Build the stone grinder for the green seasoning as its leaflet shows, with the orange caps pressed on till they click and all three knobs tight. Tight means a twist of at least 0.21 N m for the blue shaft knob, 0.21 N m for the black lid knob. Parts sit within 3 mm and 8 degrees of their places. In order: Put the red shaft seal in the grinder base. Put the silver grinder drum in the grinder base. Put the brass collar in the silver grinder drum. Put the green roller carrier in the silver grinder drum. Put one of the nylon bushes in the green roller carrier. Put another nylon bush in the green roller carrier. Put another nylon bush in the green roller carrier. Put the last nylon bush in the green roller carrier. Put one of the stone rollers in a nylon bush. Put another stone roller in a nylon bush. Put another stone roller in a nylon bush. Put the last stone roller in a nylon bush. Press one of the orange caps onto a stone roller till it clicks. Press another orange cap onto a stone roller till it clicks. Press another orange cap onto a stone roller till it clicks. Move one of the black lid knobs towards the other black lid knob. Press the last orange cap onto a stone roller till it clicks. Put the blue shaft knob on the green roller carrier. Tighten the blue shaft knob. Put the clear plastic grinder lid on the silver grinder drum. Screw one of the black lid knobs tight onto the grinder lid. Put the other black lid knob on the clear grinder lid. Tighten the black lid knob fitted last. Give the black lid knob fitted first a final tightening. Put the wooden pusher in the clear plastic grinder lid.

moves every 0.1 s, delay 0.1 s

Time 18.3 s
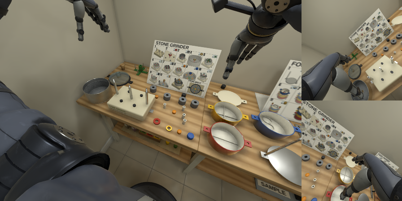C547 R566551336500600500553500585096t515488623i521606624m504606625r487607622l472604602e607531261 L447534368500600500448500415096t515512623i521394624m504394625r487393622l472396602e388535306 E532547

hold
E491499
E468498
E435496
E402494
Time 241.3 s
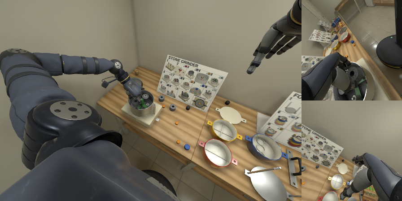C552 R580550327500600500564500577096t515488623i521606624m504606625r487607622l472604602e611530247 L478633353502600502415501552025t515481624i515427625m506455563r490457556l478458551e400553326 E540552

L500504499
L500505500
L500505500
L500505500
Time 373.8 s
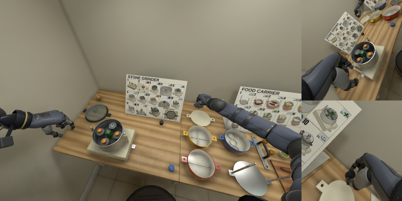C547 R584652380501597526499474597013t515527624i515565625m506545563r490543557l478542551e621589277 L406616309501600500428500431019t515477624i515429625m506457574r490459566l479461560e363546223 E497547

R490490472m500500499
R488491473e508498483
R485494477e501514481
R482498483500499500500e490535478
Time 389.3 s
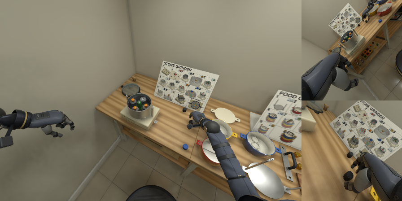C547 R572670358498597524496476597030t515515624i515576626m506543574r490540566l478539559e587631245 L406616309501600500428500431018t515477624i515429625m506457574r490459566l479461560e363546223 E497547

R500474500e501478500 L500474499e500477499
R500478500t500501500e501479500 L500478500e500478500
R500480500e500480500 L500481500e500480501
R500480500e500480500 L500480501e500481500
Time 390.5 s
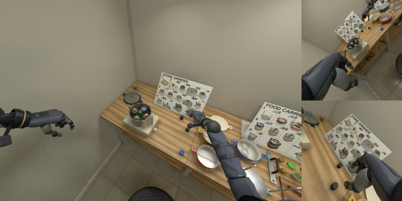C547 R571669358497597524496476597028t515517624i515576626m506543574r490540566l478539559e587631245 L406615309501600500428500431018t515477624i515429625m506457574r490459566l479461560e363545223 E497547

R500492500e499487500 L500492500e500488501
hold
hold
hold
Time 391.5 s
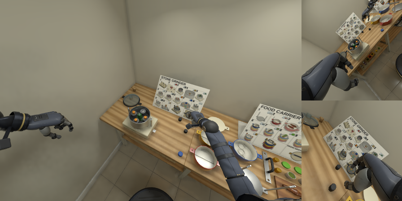C547 R564670362496597524490476597028t515517624i515576626m506543574r490540566l478539559e586631249 L402616304501600500431500427018t515477624i515429625m506457574r490459566l479461560e364546215 E494546

E386479
E364475
E349472
E344471
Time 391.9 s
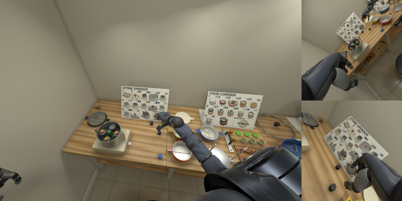C542 R506672375487597520452476585028t515517624i515576626m506543574r490540566l478539559e571633281 L380618257501600500466500406018t515477624i515429625m506457574r490459566l479461560e381548161 E470542

E347471
E361474
E383478
E412483
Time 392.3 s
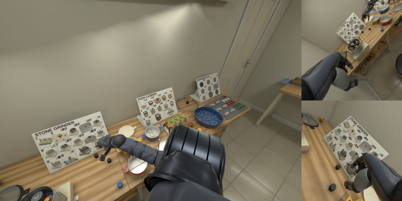C534 R407675340477597506408476531028t515517624i515576626m506543574r490540566l478539559e519636313 L393621168501600501538500407018t515477624i515429625m506457574r490459566l479461560e457551097 E428534

E445490
hold
hold
hold
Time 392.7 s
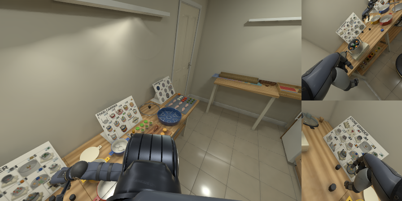C532 R383676314476597501403476508028t515517624i515576626m506543574r490540566l478539559e498637314 L410622144500600501559500419018t515477624i515429625m506457574r490459566l479461560e490552090 E415532

hold
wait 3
E507500
E521499
E542499
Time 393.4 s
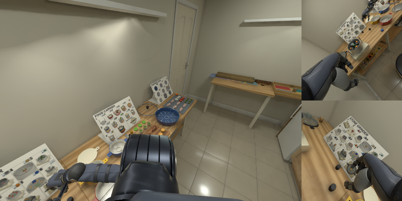C532 R384676314476597501403476509028t515517624i515576626m506543574r490540566l478539559e498637314 L410622144500600501559500419018t515477624i515429625m506457574r490459566l479461560e490552090 E415532

E564499
E587499
E608498
E627498
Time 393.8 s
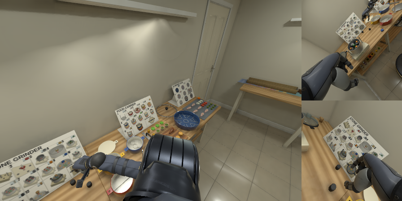C532 R406676339477597506408476530028t515517624i515576626m506543574r490540566l478539559e518637313 L393622167501600501539500408018t515477624i515429625m506457574r490459566l479461560e459552096 E428531

E644497
E658497
E669497
E678497
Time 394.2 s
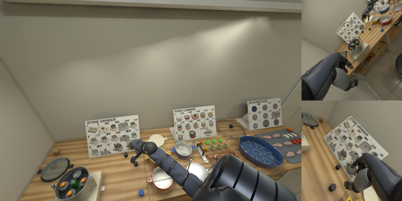C531 R499676374486597519448476582028t515517624i515576626m506543574r490540566l478539559e568637283 L379622249501600500471500404018t515477624i515429625m506457574r490459566l479461560e385552153 E467531

E683497
E684497
E682497
E677497
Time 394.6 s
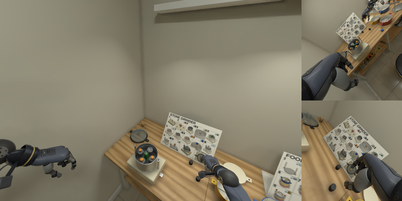C530 R593677342502597524513476596028t515517624i515576626m506543574r490540566l478539559e588637227 L421622323501600500417500445018t515477624i515429625m506457574r490459566l479461560e364552245 E507530

E669497
E657497
E642498
E624498
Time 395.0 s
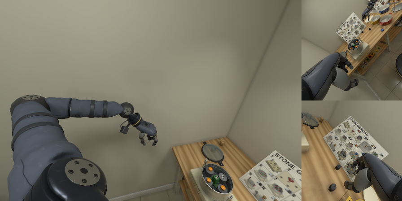C529 R646677248517597516575476562028t515517624i515576626m506543574r490540566l478539559e565638168 L508623351500600499401500517018t515477624i515429625m506457574r490459566l479461560e413553334 E550529

E605498
E583499
E560499
E536499
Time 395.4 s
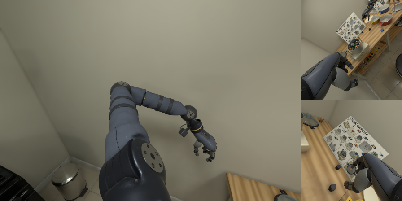C529 R639677177523597506595476519028t515517624i515576626m506543574r490540566l478539559e529638145 L566623333500600499421500561018t515477624i515429625m506457574r490459566l479461560e474553363 E579529

hold
hold
hold
hold
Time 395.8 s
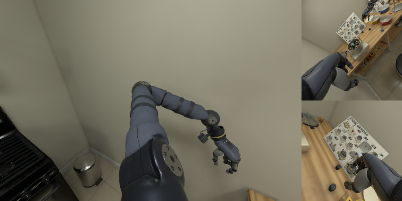C529 R631677161524597503597476507028t515517624i515576626m506543574r490540566l478539559e519638143 L579623325500600499429500571018t515477624i515429625m506457574r490459566l479461560e491553365 E586529

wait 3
R501498499
R503491496501500500500
R506481491502501499500
R509471486503501499500e509491481
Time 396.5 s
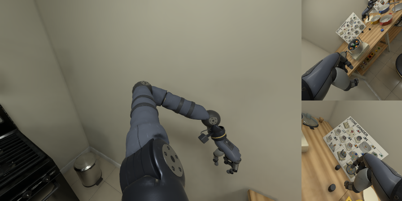C529 R632675160524597504597476507028t515517624i515576626m506543574r490540566l479539559e519637141 L579623325500600499429500571018t515477624i515429625m506457574r490459566l479461560e492553365 E586529

R511461484504501499500e513486473
R512450482504501499500e516481469
R510441482505500499500e517476465
R506434483505499500500e517470462
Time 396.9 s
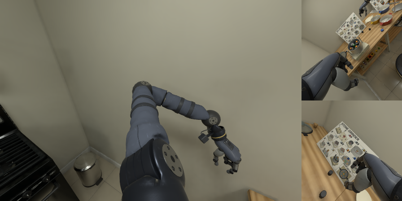C529 R636659153525596508597474504028t515517624i515576626m506543574r490540566l479539559e524632131 L579623325500600499429500571018t515477624i515429625m506457574r490459566l479461560e492553365 E586529

R501429486504499501500e516464460
R494426489503498501500e515459460
R486426493502497503500e511455461
R479429496501497504500e508451463
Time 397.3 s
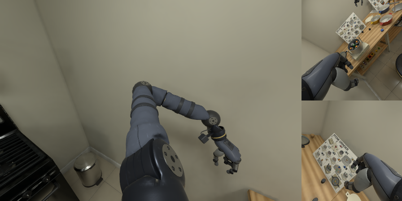C529 R637629147525596514597474504028t515517624i515577626m506543574r490540566l479539559e531617114 L579623325500600499429500571018t515477624i515429625m506457574r490459566l479461560e491553366 E586529

R473435498499497505500e504448466
R467442500498497507500e500448471
R463449501497498508500e497449476
R462458501495499508500e494452480
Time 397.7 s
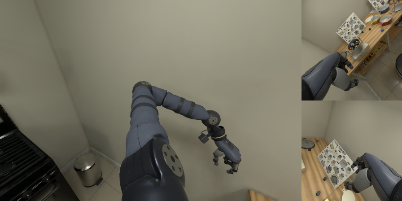C529 R625600146517598514598482508028t515517624i515577626m506543574r490540566l479539559e533595100 L579623325500600499429500571018t515477624i515429625m506457574r490459566l479461560e492553366 E586529

R463467501494499508500e492457485
R465474500494500508500e491462489
R470480500495501507500e491468492
R476486499496501505500e492476495
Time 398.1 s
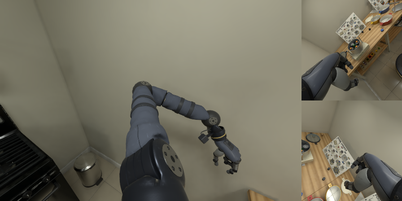C529 R607584146505600504599495509028t515517624i515577626m506543574r490540566l479539559e528573092 L579623325500600499429500571018t515477624i515429625m506457574r490459566l479461560e492553365 E586529

R483491499497501504500e493483496 L500500500
R490496499498500503500
R496498499
hold
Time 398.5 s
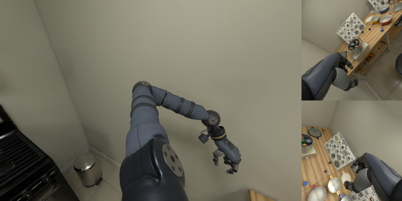C529 R601580146500600500600500508028t515517624i515577626m506543574r490540566l479539559e527568091 L579623325500600499429500571018t515477624i515429625m506457574r490459566l479461560e492553365 E586529

hold
hold
B500500498
B500500494
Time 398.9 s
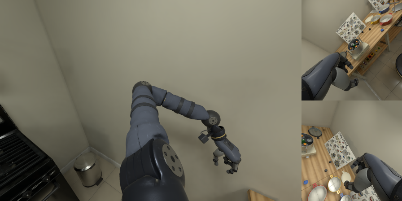C529 R600580146500600500600500509028t515517624i515577626m506543574r490540566l479539559e526568091 L579623325500600499429500571018t515477624i515429625m506457574r490459566l479461560e491553365 E586529

B500500488
B500500483
B500500479
R500500499 B500500474
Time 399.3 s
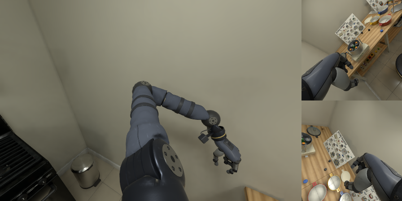C529 R600580146500600500600500509028t515517624i515577626m506543574r490540566l479539559e527568091 L579623324500600499429501571018t515477624i515429625m506457574r490459566l479461560e492553365 E586529

L500500499 B500500470
B500500466
B500500462
R500500499 B499500457
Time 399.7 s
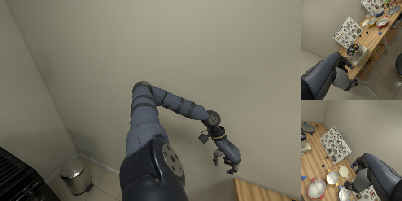C529 R600580145500600500600500509028t515517624i515577626m506543574r490540566l479539559e526568091 L579623324500600499429500571018t515477624i515429625m506457574r490459566l479461560e492553365 E586529

R500500499500501500500 B499500453
R499500499 B500500449
B500500445
L501500499 B499500442
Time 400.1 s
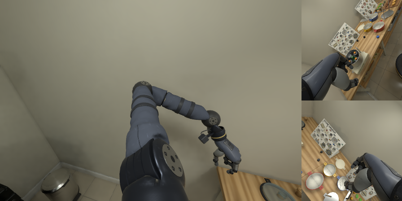C529 R600580145500600500600500508028t515517624i515577626m506543574r490540566l479539559e526568091 L579623324500600499429500571018t515477624i515429625m506457574r490459566l479461560e492553365 E586529

B499500439
B499500435
B499500432
R499500499 B499500429
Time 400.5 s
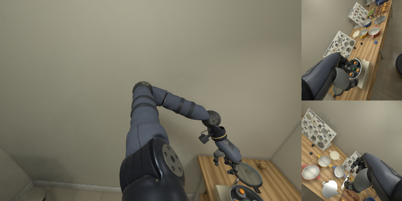C529 R600580145500600500600500508028t515517624i515577626m506543574r490540566l479539559e522568090 L579623324500600499429500571018t515477624i515429625m506457574r490459566l479461560e495553365 E586529

B500500427
B500500425
L501500500 B499500423
B499500420
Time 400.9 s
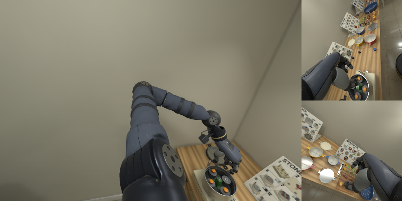C529 R600580145500600500600500508028t515517624i515577626m506543574r490540566l479539559e526568091 L579623324500600499429500571018t515477624i515429625m506457574r490459566l479461560e492553366 E586529

B499500418
B499500417
B499499415
B499499414
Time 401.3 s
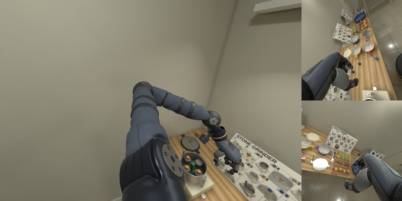C529 R600580145500600500600500508028t515517624i515577626m506543574r490540566l479539559e526568091 L579623324500600499429500571018t515477624i515429625m506457574r490459566l479461560e492553366 E586529

B499499414
B499499413
B500499412
B500499413
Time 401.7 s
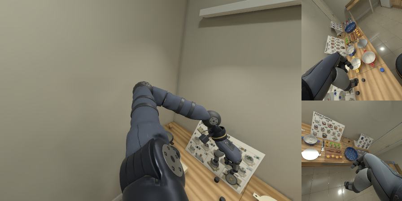C529 R600580145500600500600500508028t515517624i515577626m506543574r490540566l479539559e526568091 L579623324500600499429500571018t515477624i515429625m506457574r490459566l479461560e492553365 E586529

B499499414
B499499414
B499499414
B499499415
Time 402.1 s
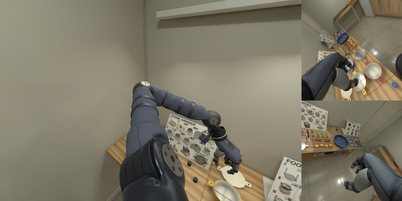C529 R600580145500600500600500508028t515517624i515577626m506543574r490540566l479539559e526568091 L579623324500600499429500571018t515477624i515429625m506457574r490459566l479461560e492553366 E586529

B499499417
B499499418
B499499421
B499499422
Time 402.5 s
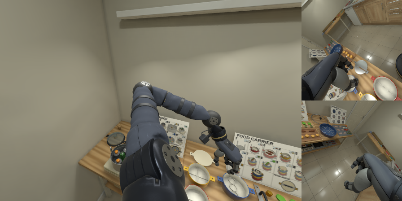C529 R600580145500600500600500508028t515517624i515577626m506543574r490540566l479539559e522568090 L579623324500600499429500571018t515477624i515429625m506457574r490459566l479461560e496553365 E586529

B499499425
B498498427
B498498430
B499498432
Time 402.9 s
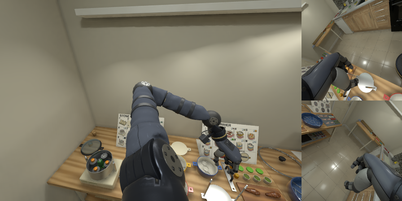C529 R600580145500600500600500508028t515517624i515577626m506543574r490540566l479539559e522568090 L579623324500600499429500571018t515477624i515429625m506457574r490459566l479461560e496553365 E586529

B499498436
B499498440
B499498443
B499498446
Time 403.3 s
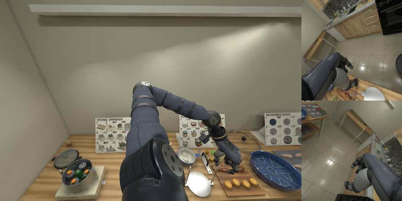C529 R600580145500600500600500508028t515517624i515577626m506543574r490540566l479539559e526568091 L579623324500600499429500571018t515477624i515429625m506457574r490459566l479461560e492553366 E586529

B499498451
B499498454
R500500501 L499500501 B499498458
L499500501 B499498462
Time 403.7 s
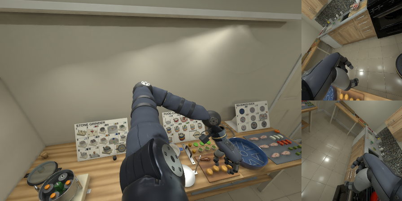C529 R600580145500600500600500508028t515517624i515577626m506543574r490540566l479539559e526568091 L579623324500600499429500571018t515477624i515429625m506457574r490459566l479461560e492553366 E586529

B499498467
B499498471
B500498475
B500498480
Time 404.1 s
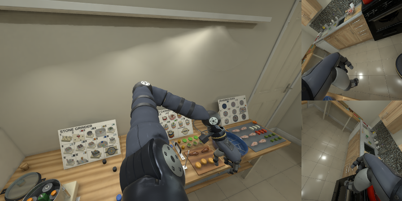C529 R600580145500600500600500508028t515517624i515577626m506543574r490540566l479539559e525568090 L579623324500600499429500571018t515477624i515429625m506457574r490459566l479461560e493553366 E586529

B500498486
R501500501 L499500501 B500498490
B500498494
hold
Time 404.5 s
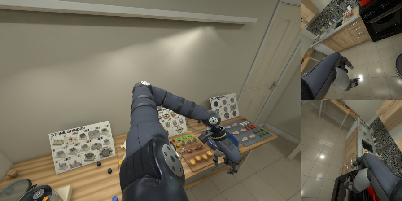C529 R600581146500600500600500508028t515517624i515577626m506543574r490540566l479539559e526568091 L579623325500600499429500571018t515477624i515429625m506457574r490459566l479461560e491553366 E586529

hold
hold
hold
B500500500 E496500
E483500
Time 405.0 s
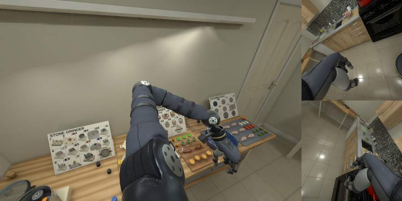C529 R601580146500600500600500508028t515517624i515577626m506543574r490540566l479539559e526567091 L579623325500600499429500571018t515477624i515429625m506457574r490459566l479461560e491553365 E586529

E461500
E434500
E407500
E383500
